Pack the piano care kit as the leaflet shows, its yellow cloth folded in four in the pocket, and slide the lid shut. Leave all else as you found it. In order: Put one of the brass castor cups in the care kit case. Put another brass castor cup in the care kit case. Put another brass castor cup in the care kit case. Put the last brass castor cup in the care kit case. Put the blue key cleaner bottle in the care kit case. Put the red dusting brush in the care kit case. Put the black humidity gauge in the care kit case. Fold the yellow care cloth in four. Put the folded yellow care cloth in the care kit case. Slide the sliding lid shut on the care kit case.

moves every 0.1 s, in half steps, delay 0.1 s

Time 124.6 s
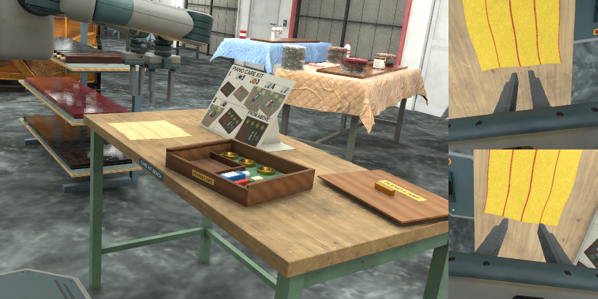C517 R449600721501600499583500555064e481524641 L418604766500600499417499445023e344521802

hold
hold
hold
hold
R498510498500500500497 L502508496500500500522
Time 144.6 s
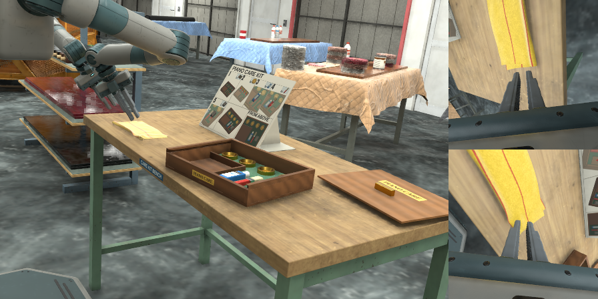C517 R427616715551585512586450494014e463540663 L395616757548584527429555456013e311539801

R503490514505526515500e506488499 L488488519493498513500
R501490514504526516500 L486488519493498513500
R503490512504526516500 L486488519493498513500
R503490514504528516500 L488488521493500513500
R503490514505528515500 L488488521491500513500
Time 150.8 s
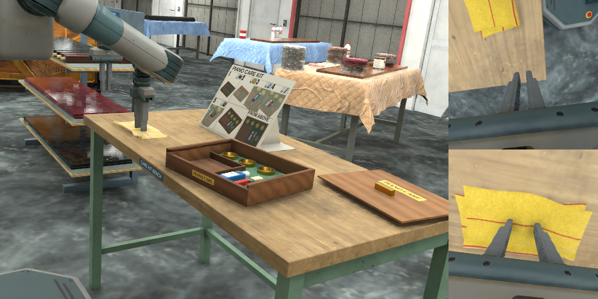C517 R428633739500600500556500417046e457556659 L383604779500600501416501446013e306516805

hold
R500504496500500500497
hold
R498506496500500500497
hold
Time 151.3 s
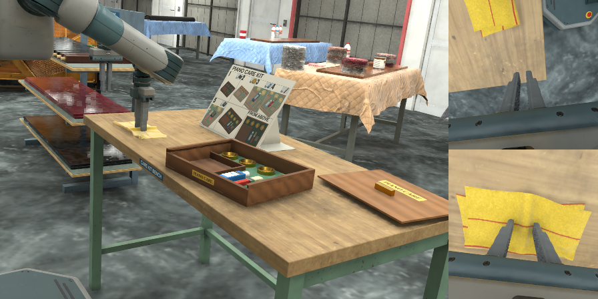C517 R428633739500600500556500417039e457556659 L383604779500600501416501446013e306516805

R498504496500500500497
hold
R500506496500500500497
hold
R500504496500500500497
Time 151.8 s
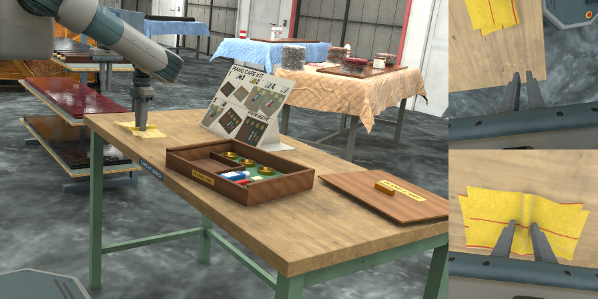C517 R428633739500600500556500417034e457556659 L383604779500600501416501446013e306516805

hold
R500506496500500500497
hold
R498504496500500500497
hold
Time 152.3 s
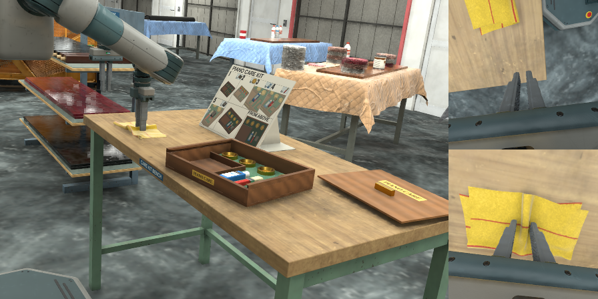C517 R428633739500600500556500417026e457556659 L383604779500600501416501446013e306516805

R498506496500500500497
hold
R500506496500500500497
R500504496
R500504496500500500497
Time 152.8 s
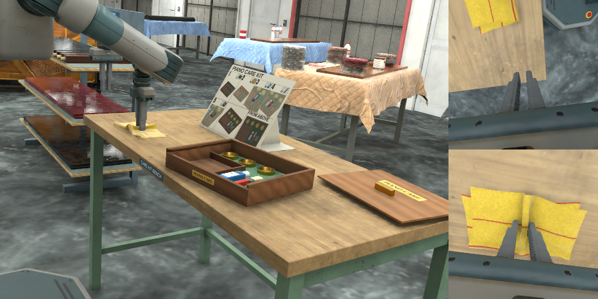C517 R428633739500600500556500417022e457556659 L383604779500600501416501446013e306516805

hold
R500506496500500500497
hold
R498506496500500500497
hold
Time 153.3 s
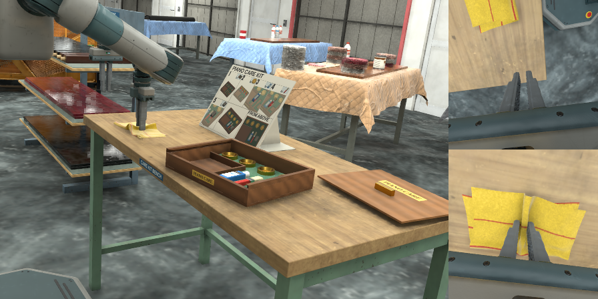C517 R428633739500600500556500417015e457556659 L383604779500600501416501446013e306516805

R498504496500500500497
hold
R498506496500500500497
hold
R498504496500500500497
hold
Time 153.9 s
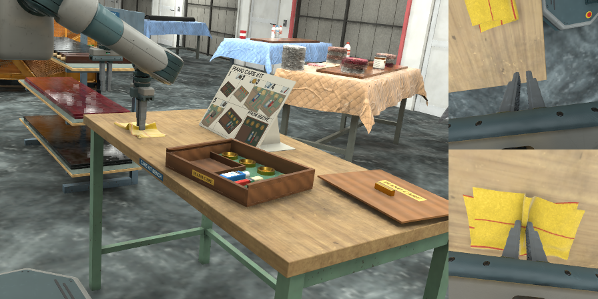C517 R428633739500600500556500417012e457556659 L383604779500600501416501446013e306516805

R498506496
hold
hold
R498504496
hold
hold
R498506496
hold
hold
hold
R498504496
hold
R498506496
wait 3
R498504496500500500494
R498504496500500500494
R498504496500500500495
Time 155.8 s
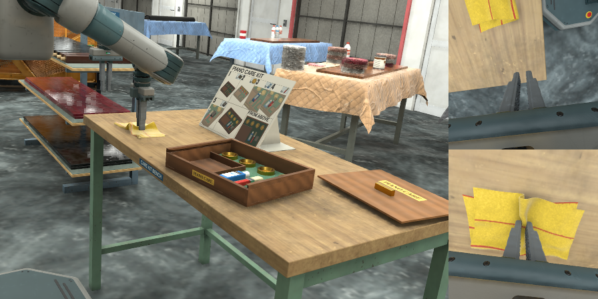C517 R428633739501600500556500417010e457557659 L383604779500600501416501446013e306516805

R498506498500500500495
R498506498500500500495
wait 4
R498502496
R498496496
R498490496
R498480498
R498470496
R498464496
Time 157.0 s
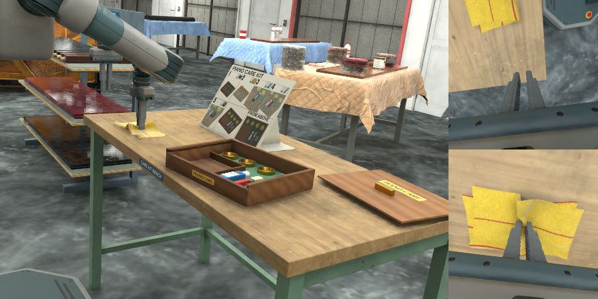C517 R428632739501600500556500417010e457556659 L383604779500600501416501446013e306516805

R498460496
R498458498
R498456498
R500456498
R500456498
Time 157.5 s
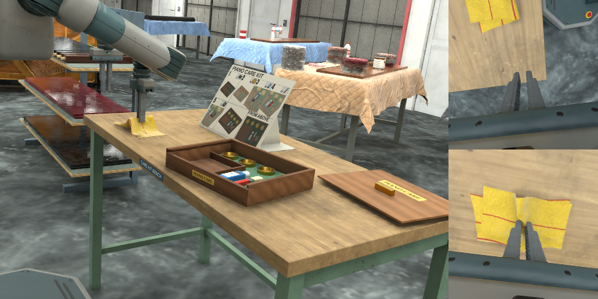C517 R428624738501600500556500417010e459553659 L383604779500600501416501446013e306516805

R500456496
R498456496
R498456496
R500454496e509470509
R502454498
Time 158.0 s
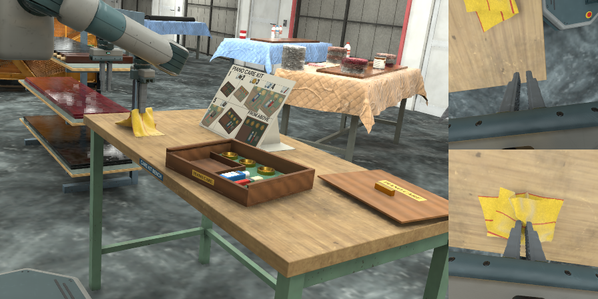C517 R428615738501600500556500417010e461549660 L383604779500600501416501446013e306516805

R500454498
R498454498
R498454500
R498456500
R498456500
